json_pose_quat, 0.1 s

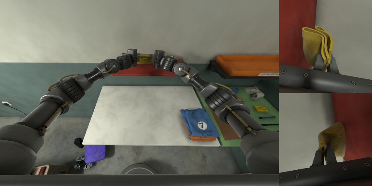R 811 -93 1244, 89 36 -26, -29 2 -96, 9. L 823 10 1244, 88 -37 -28, 29 -2 96, 10. Base. Head 0 49. Camera 128 0 1615, 66 0 -75, 0 -100 0
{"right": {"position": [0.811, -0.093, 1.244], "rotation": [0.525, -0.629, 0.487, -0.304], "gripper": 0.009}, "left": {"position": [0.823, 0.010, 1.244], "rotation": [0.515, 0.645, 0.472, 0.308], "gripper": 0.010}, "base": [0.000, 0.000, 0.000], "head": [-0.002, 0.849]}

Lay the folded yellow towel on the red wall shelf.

{"right": {"position": [0.835, -0.094, 1.240], "rotation": [0.509, -0.638, 0.503, -0.285], "gripper": 0.005}, "left": {"position": [0.847, 0.008, 1.242], "rotation": [0.497, 0.655, 0.489, 0.292], "gripper": 0.005}}
